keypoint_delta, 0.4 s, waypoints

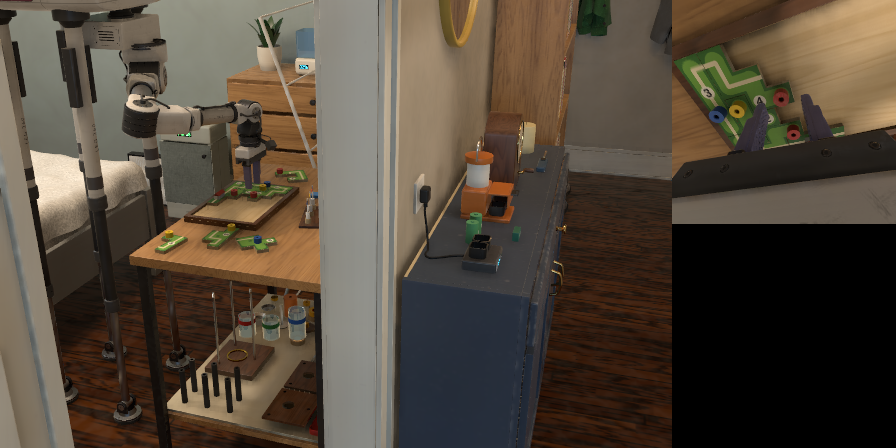R -268 768 2204, 0 100 0, -39 0 -92, 42. Base. Camera 820, -1 38 92, 100 1 0

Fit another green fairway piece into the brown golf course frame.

R485490411524500482475500519 B500500500
